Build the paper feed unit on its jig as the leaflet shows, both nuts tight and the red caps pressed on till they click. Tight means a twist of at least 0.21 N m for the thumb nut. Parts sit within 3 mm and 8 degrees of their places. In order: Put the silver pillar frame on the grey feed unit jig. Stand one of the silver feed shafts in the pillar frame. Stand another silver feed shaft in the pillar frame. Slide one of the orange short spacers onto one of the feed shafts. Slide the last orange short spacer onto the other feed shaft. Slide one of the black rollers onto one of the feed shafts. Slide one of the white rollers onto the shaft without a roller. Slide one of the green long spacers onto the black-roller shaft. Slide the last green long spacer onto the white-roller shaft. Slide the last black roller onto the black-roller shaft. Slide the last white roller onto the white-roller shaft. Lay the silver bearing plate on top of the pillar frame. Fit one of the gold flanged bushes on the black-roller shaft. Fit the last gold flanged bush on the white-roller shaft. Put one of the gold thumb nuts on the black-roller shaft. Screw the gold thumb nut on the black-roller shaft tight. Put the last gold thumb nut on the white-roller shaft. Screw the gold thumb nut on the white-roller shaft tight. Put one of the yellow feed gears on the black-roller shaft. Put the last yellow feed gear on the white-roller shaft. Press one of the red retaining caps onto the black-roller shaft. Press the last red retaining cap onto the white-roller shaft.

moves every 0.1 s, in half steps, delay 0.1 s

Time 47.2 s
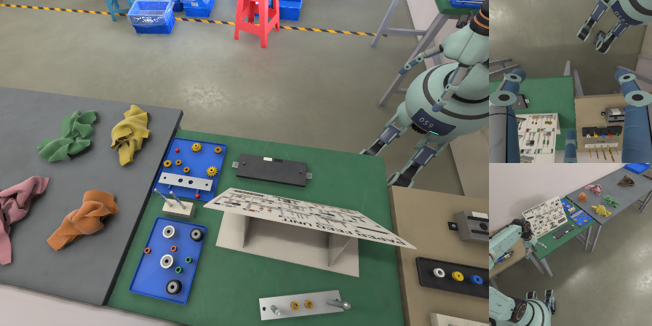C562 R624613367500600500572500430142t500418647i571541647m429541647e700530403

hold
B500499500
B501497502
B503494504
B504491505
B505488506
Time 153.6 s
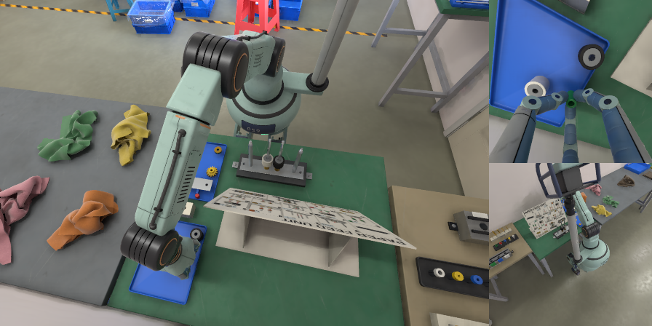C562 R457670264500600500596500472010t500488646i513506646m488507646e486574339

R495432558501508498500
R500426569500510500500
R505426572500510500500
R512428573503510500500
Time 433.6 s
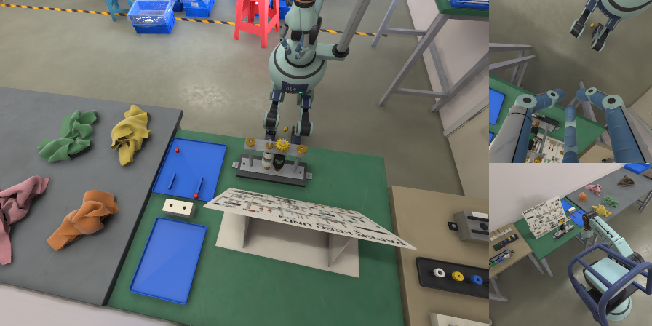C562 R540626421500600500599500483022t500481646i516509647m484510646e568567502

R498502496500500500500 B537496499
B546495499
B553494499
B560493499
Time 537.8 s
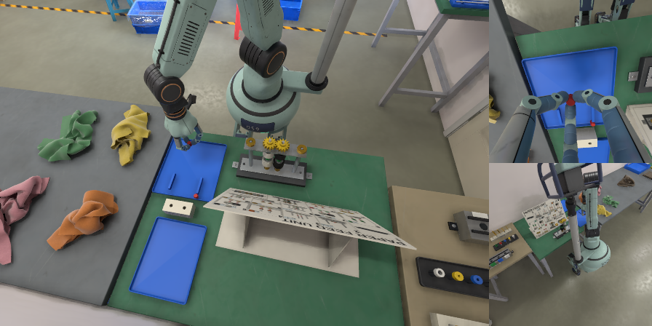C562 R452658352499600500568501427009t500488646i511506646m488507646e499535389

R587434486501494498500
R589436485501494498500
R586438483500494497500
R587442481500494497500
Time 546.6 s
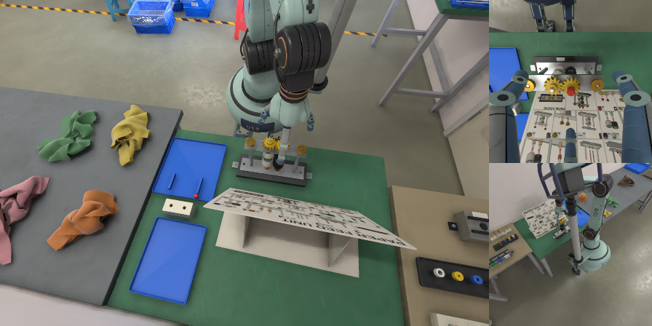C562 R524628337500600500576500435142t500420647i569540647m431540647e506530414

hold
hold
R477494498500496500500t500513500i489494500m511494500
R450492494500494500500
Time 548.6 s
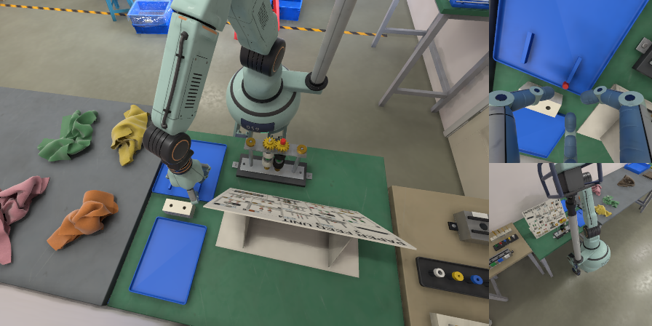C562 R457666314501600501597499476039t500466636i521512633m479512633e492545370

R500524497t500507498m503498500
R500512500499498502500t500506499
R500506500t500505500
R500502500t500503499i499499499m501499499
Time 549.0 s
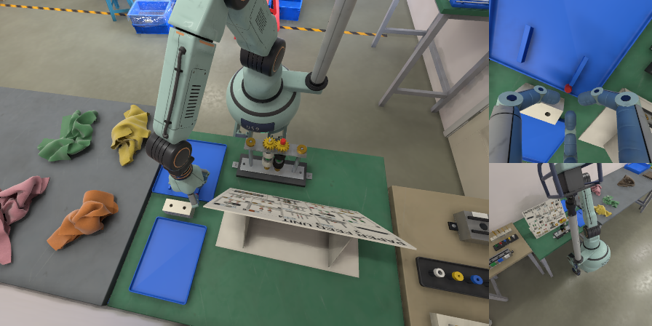C562 R457670313500600500597500477028t500475633i518510633m482510633e490547366

Rt500504499i496498498m504498498
Rt500501499i498499499m502499499
Rt500503499i496498498m505498498
Rt500500501i502501501m498501501
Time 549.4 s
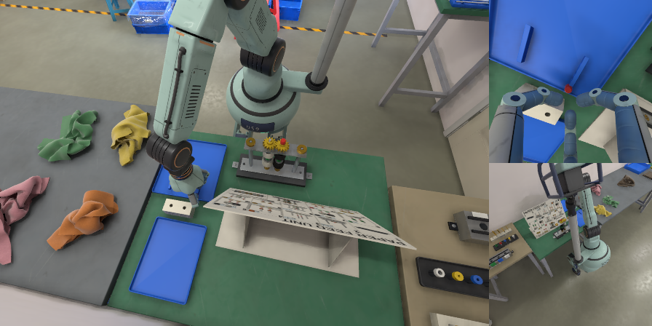C562 R457670313500600500597500477020t500480631i515509631m485509631e490547366

hold
hold
R498504499500494500500t500501500i500500501m500500501
R495510497500488500500m500500501
R494516498500488500500
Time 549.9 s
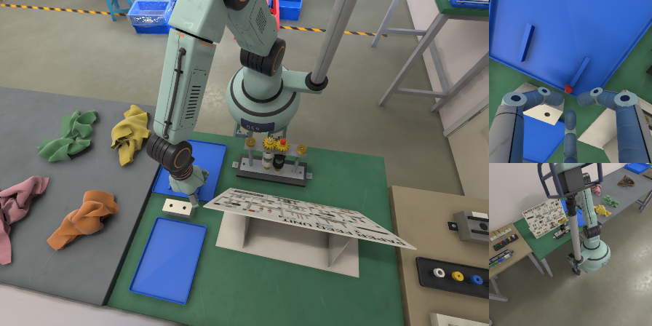C562 R457671313500600500598500480024t500480633i517510633m483510633e490548366

R494522498500492500500
R497528498
R500532497
R501526498i501500500
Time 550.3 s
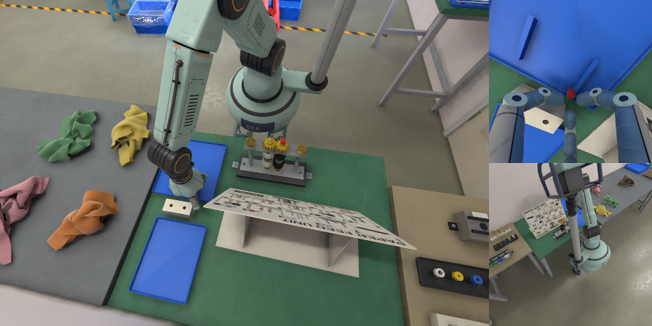C562 R456676312500600500599500485023t500480632i516509633m483510633e488550363

R500520500
R500512500
R500506500
R500504500
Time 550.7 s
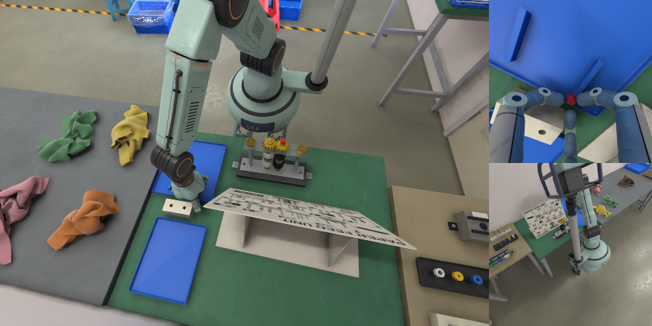C562 R456680312500600500599500485023t500480632i517509632m483510633e487552361

Rt500505500i496498500m505497499
hold
R501502498m505497500
R501502498t500504500i497499501m504498500
Rt500504500i497499501m504498500
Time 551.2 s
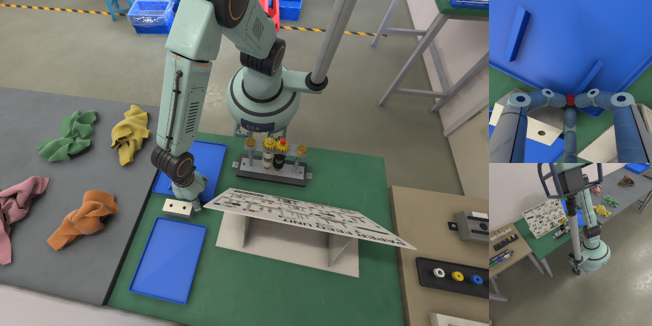C562 R456680312500600500599500485014t500485632i513507631m487507632e487552361

Rt500504500i501501501m504497500
Rt500499500m504497500
Rm504498500
Rt500502499i499500500m501500499
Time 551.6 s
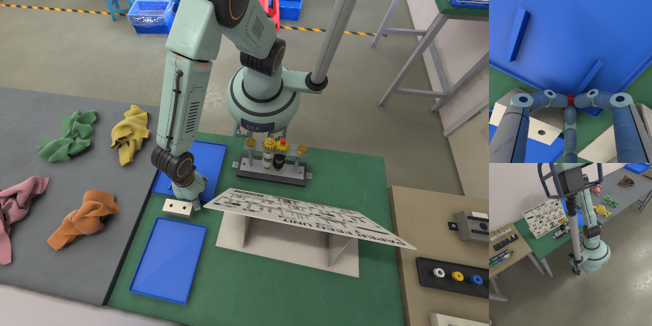C562 R456680312500600500599500485009t500487633i513507632m491505633e487552361

Rt500505498i496498499m503499497
Rt500506497i494497497m505498495
Rm505497496
R500500500
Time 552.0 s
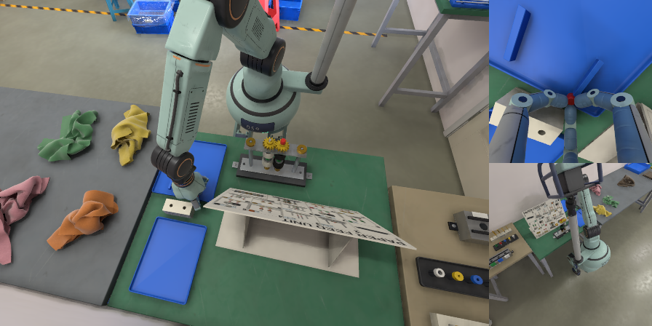C562 R456680312500600500599500485009t500487633i513508632m492505633e487552361

R500498500
R500496500
R500494500
hold
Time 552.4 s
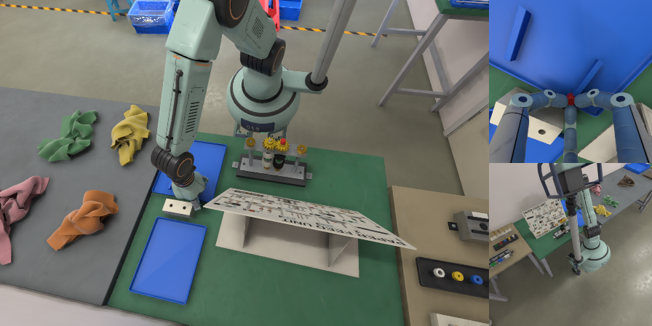C562 R456680312500600500599500485009t500487633i513508632m492505633e487552361

R500498500
hold
hold
hold
R499486502
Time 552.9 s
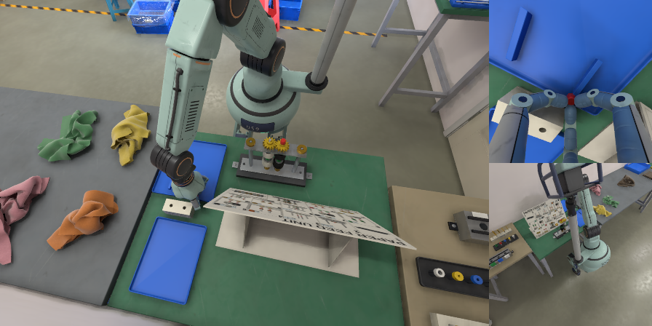C562 R456679312500600500599500485009t500487633i513508632m492505633e487552361

R498476506
R502480518
R503490530501502498500
R500498527501506498500
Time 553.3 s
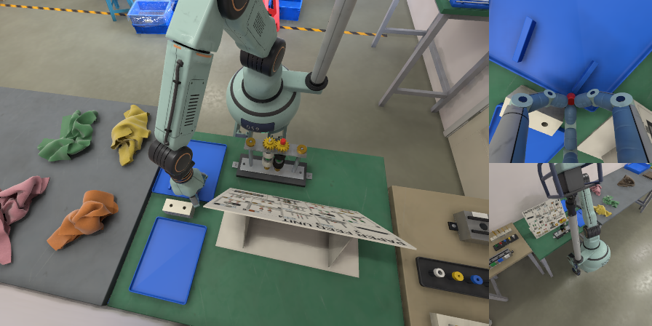C562 R456676314500600500599500485009t500487633i513508632m492505633e488550364

R495502521500510500500
R493500517500512500500
R491500516500512500500i494497496m504497497
R491500513500512500500
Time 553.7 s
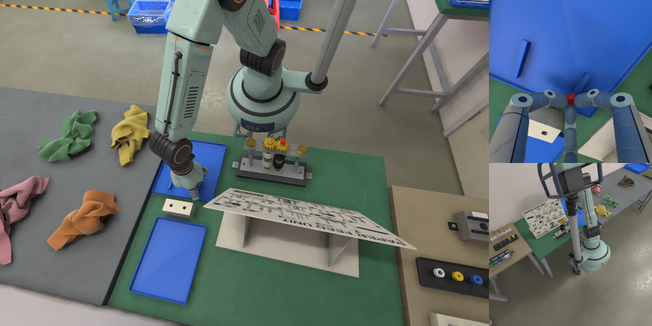C562 R455675319500600500598500479009t500487633i513508632m492505633e488548366

R490500510500512500500
R490500510500512500500
R490500510500512500500
R490502510500512500500
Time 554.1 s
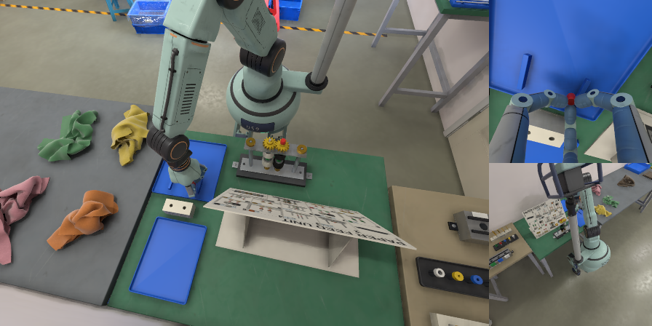C562 R453675322500600500595500470009t500487633i513508632m492505633e488547367

R490504510502512501500
R490504507502512501500
R490502507500512500500
R490502507500512500500
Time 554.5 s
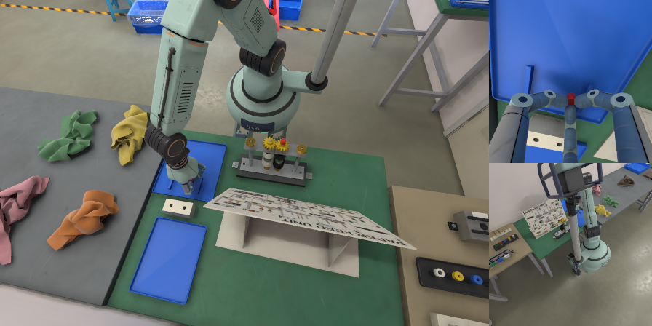C562 R451676324500600500592500461009t500487633i513508632m492505633e487547368

R493502507500512500500
R493502507500512500500
R493504507500512500500
R491506506500512500500
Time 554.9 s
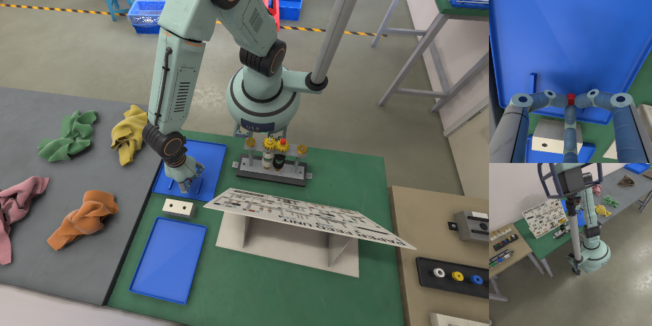C562 R449676325500600500588500453009t500487633i513508632m492505633e486548368

R491508506500512500500i494496496m504498497
R494512505500510500500
R495516504500508500500
R496514502
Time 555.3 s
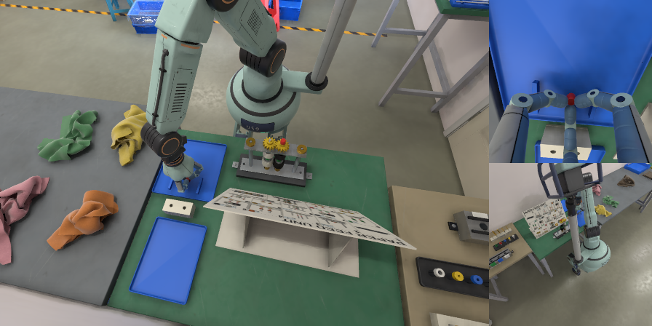C562 R447678327500600500584500446009t500487633i513508632m492505633e484548368

R497508500
hold
Rt500504497i496497497m503499498
Rt500501499i498499499m501500499
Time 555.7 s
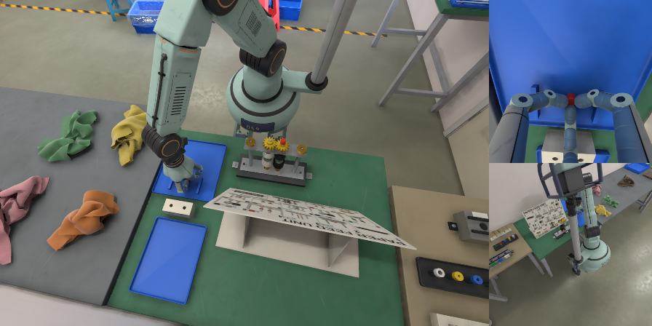C562 R447680327500600500583500444009t500487633i513508632m491505633e483549367

Rt500499500i501500500m499501500
R498502499t500496500i503502500m497502500
Rt500494500i505503500m495503500
Rt500493500i506503501m491505500
Ri503501501
hold
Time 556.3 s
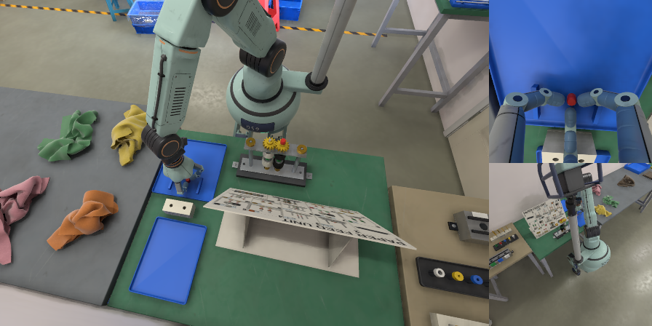C562 R447680327500600500583500444022t500481633i517511632m486508633e483550366

hold
hold
R500498500
R500496500
R500492500
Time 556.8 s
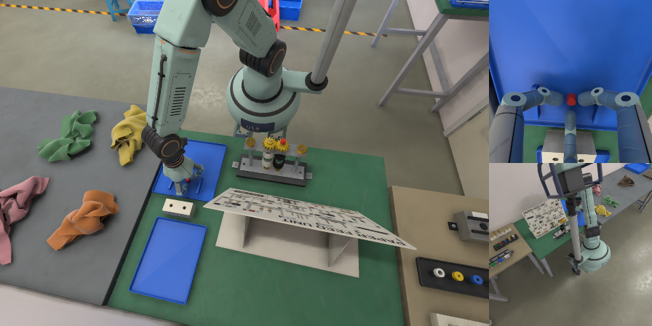C562 R447680327500600500583500444025t500479633i518511633m482510633e483550367

R500480500
R500468500
R500460500
R498456499
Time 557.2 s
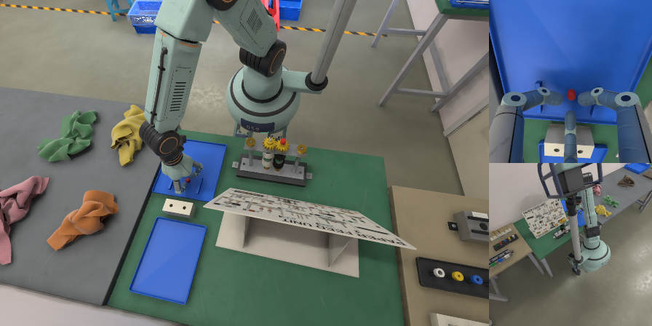C562 R447676327500600500583500444026t500479633i518511633m482510633e485548369

R498464499
R500474497
R501488498
hold
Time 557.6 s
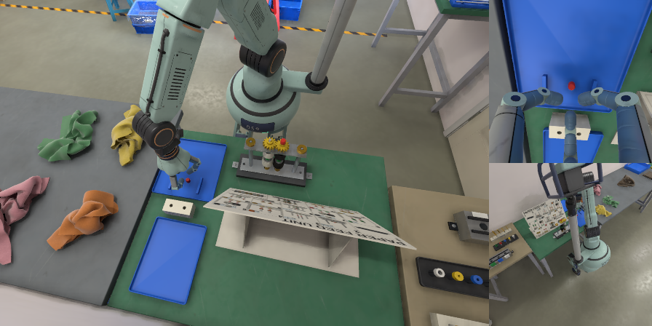C562 R446668327500600500583500444026t500479633i518511633m482510633e488544372

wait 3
Rt500498502i502501502m498501502
Rt500485511i513508511m487508511
Rt500464516i533519516m467519516
Rt500450512i546526512m454526512
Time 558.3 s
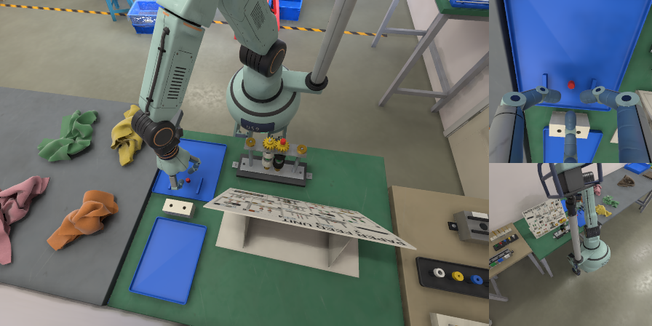C562 R446668327500600500583500444041t500471640i524514639m475514639e488544373

Rt500455503i541523503m459523503
Rt500472498
hold
Rt500496499
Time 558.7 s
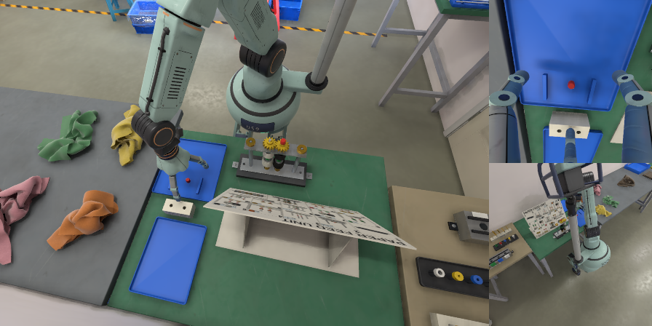C562 R446668327500600500583500444142t500420648i569540647m431540647e488544373

Ri501501500m499501500
Rt500512499i489494500m511494500
Rm511494500
Rt500511500m510495500
Rt500507499i491495499m509495499
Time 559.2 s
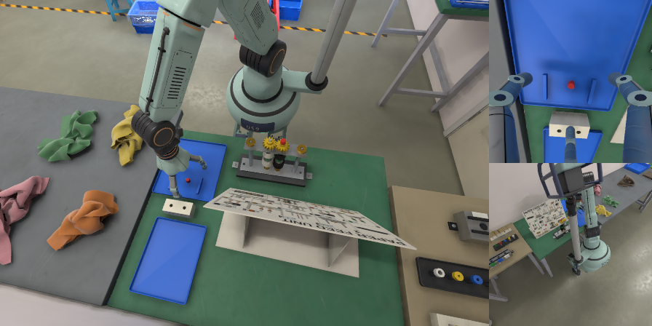C562 R446668327500600500583500444124t500430647i561535647m439535647e488544373

Rt500506500i490494500m510494500
Rt500505500i490494500m510494500
Rt500506500i489494500m510494500
Rt500507500i489494500m510494500
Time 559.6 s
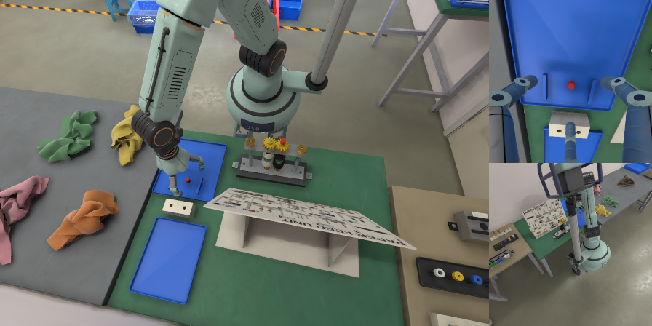C562 R446668327500600500583500444104t500436647i550529647m450529647e488544373

Rt500508500i489494500m510494500
Rt500508500i490494500m510494500
Rt500509500i490494500m510494500
Rt500509500i490494500m510494500
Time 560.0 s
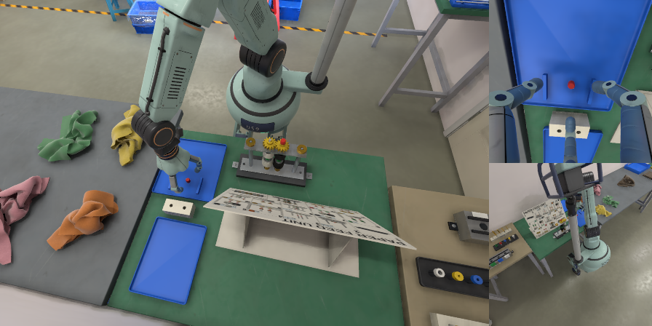C562 R446668327500600500583500444079t500446647i538522647m461522647e488544373

Rt500509500i490494500m511494500
Rt500512500i490494500m511494500
Rt500512500i490494500m511494500
Rt500512500i490494500m511494500
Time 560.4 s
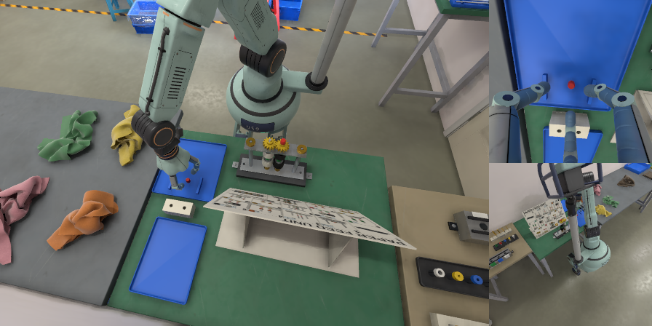C562 R446668327500600500583500444052t500458647i527515647m473515647e488544373

Rt500512500i495497500m505497500
Rt500512500i495497500m505497500
Rt500512500i497498500
Rt500502499i496498498m505497498
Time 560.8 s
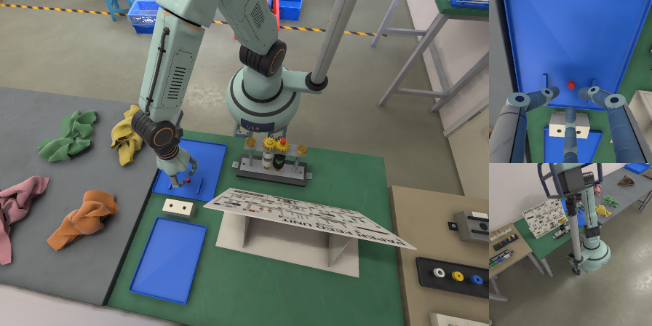C562 R446668327500600500583500444031t500473647i519511647m481511647e488544373

Rt500504498i491495497m509495497
Rt500502499i498499499m502499499
Rt500506499i496498499m504498499
Rt500506499i496498498m504497498
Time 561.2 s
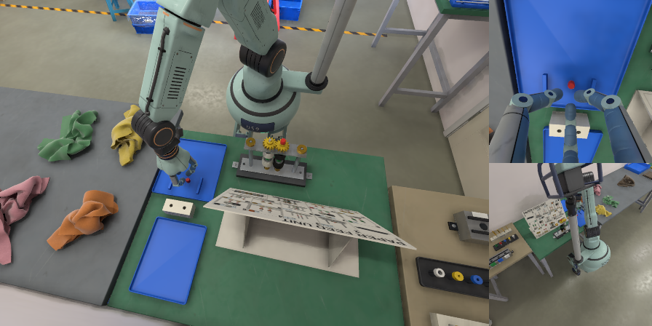C562 R446668327500600500583500444018t500478645i513508645m487508645e488544373

Rt500501502i503502502m496502502
Rt500499501i501500501m499501501
Rt500498501i505503502m494503502
Ri503502501m497502501
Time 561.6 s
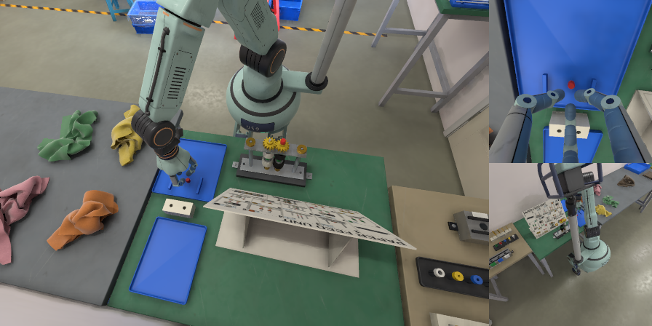C562 R446668327500600500583500444018t500481646i514508646m486508646e488544373

hold
hold
R500514503
R503528507
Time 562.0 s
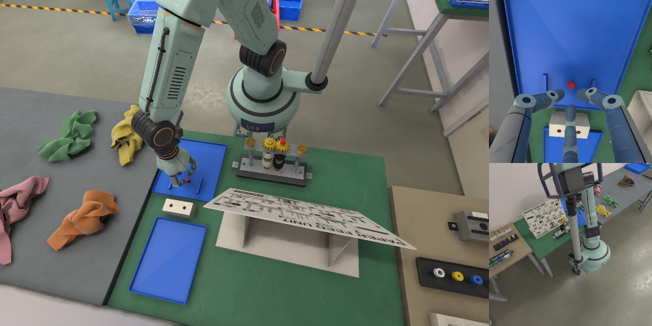C562 R446668327500600500583500444022t500480646i516510646m484510647e488544373

R502536504
R500540503
R499534502
R500526500
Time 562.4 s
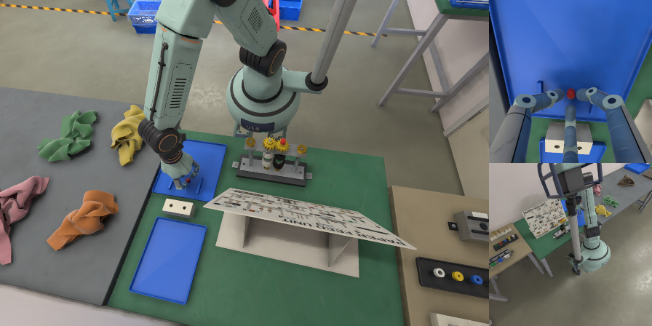C562 R447676328500600500583500444022t500480646i516510646m484510647e485547369

R500514500
hold
hold
Rt500504500i496498500m504497500
hold
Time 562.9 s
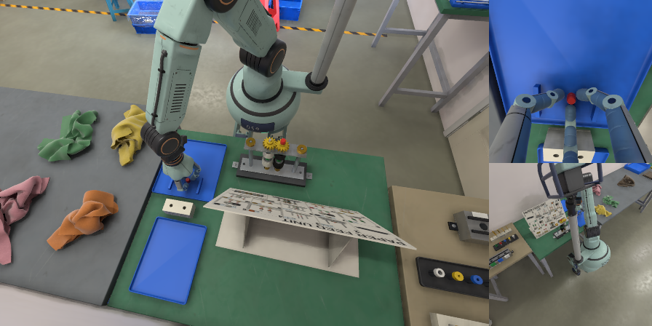C562 R447679328500600500583500444022t500480646i516510646m484510647e484549368

Ri496497500m504497500
Rt500504500i496497500m505497500
Rt500504500i496497500m505498500
Rt500502501i499500500m501500500
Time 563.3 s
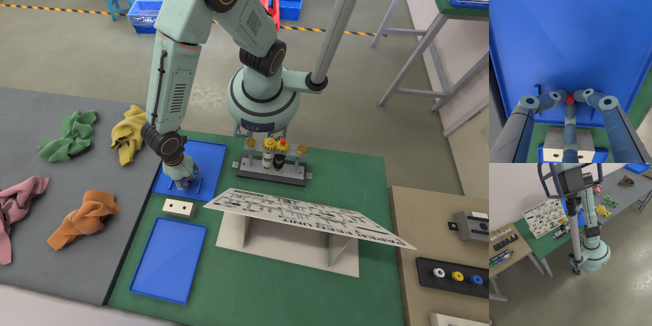C562 R447679328500600500583500444013t500485646i512507647m488507647e484549368

Rt500503498i495497496m506497496
R500502500t500507496i489494493m511494493
Rt500510494i486492491m515492491
Ri487493493m513492492
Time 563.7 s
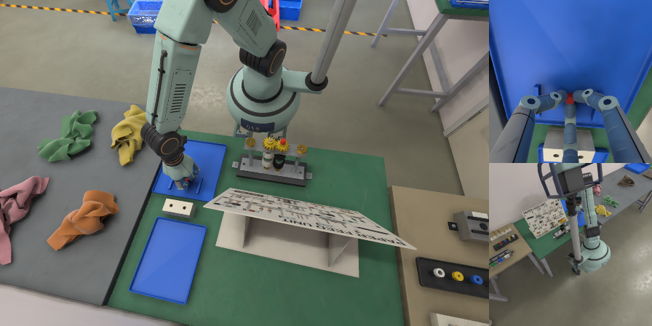C562 R447679328500600500583500444010t500486646i511506646m489506646e484549368

hold
hold
R503482500
R507462500500502500500
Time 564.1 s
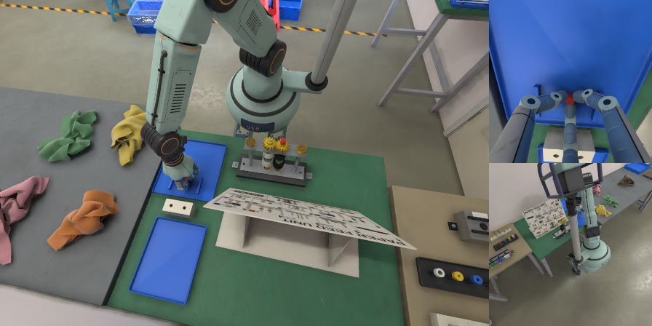C562 R447679328500600500583500444009t500486646i511506646m489506646e484549368

R522448501
R539438501500502500500
R554426504500502500500
R562420510500504500500
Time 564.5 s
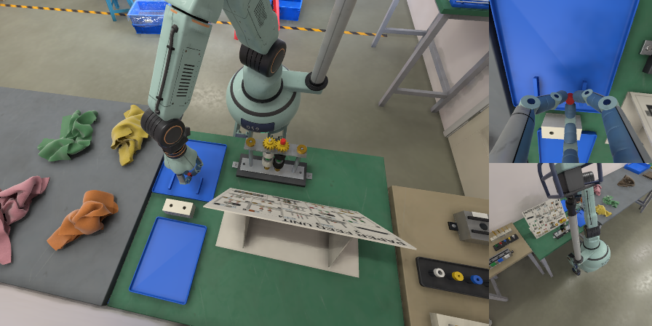C562 R453666328500600500582500443009t500486646i511506646m489506646e490543374

R566420518501504498500
R570424523501504498500
R576432525501504498500
R584436523501504498500
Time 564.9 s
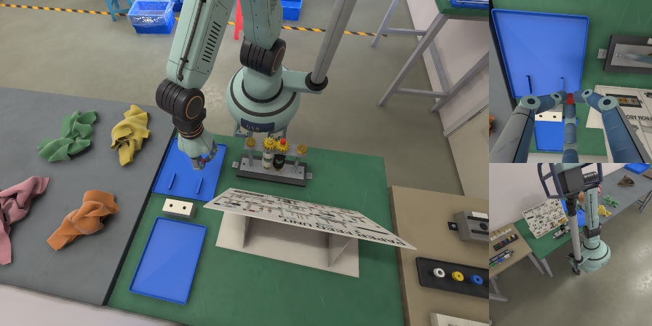C562 R468649332499600499580500440009t500486646i511506646m489506646e503534388

R588440519501504498500
R593442515501506498500
R593448510
R597452506502504497500
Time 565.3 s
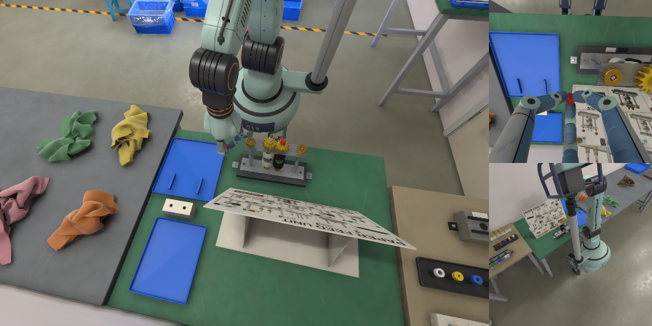C562 R487636335499600499578501437009t500486646i511506646m489506646e511530405

R594456503
R585464502500502497500
R562476500500502497500
R537488500
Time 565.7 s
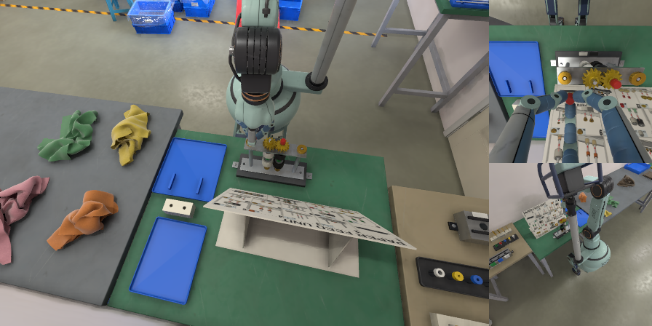C562 R506628336499600499577500436009t500486646i511506646m489506646e510530415

R520496497
R511500498
hold
hold
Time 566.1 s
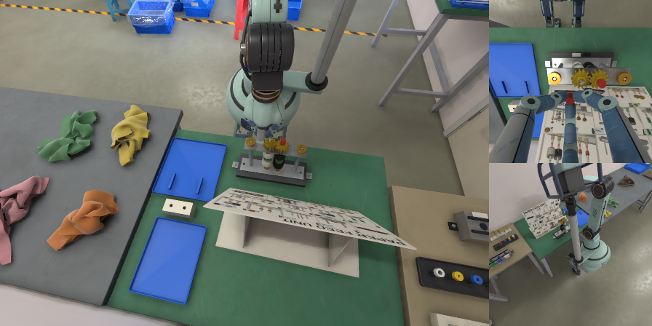C562 R510627336500600500577500436009t500486646i511506646m489506646e509530416

hold
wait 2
R517508507
R532516513
R531518512i488492494m512491493
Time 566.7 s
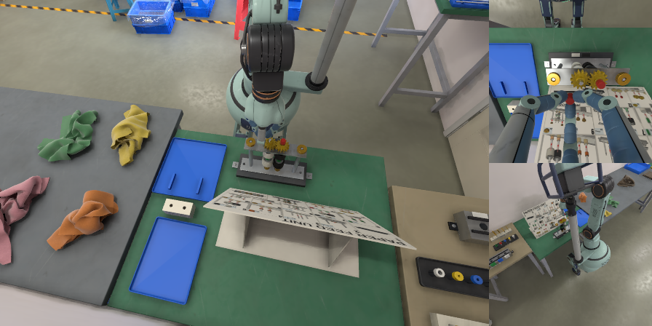C562 R511627337500600500576500436009t500486646i511506646m489506646e509530416

R520518510
R511516505
R503510502
R500504500
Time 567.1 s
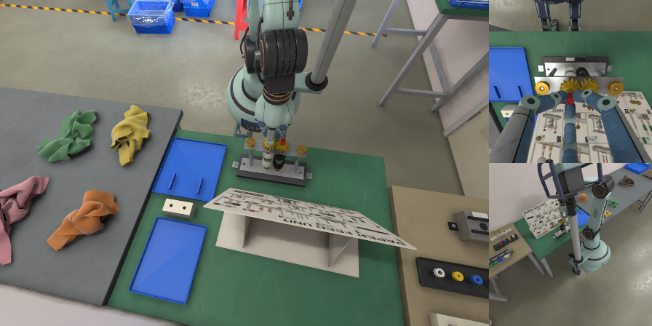C562 R516631339500600500577500436009t500486646i511506646m489505646e507530416

hold
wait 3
R500502500
R500504500
R500506500
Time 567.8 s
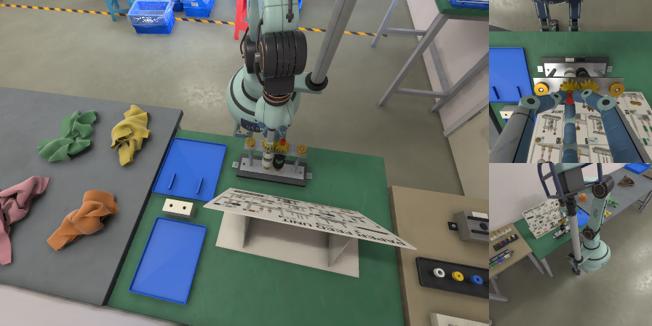C562 R516632339500600500577500436009t500486646i511506646m489505646e507530416

R500506500
R500506500
R499508502
R499508502
